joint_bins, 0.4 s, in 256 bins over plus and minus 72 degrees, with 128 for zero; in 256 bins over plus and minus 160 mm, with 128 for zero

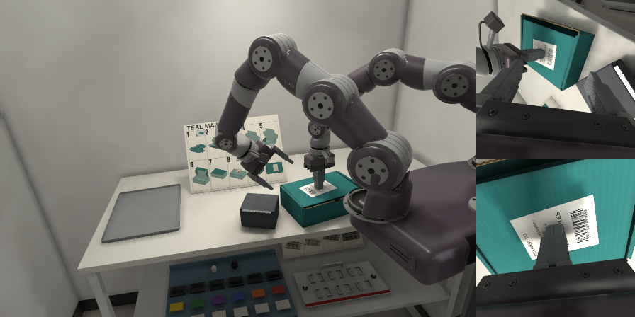R joints -34 51 15 76 0 38 34, 454 77 92, -1 0 -100, 0 100 0, 0. L joints 33 43 2 105 -139 -66 118, 406 256 208, 0 -71 -70, -1 70 -71, 94. Torso joints 803. Base. Camera -389 625 659, 87 -26 -41, -32 -94 -9

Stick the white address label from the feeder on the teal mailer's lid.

128 126 128 129 128 129 128 13 128 128 128 128 128 128 128 255 128 128 128 128
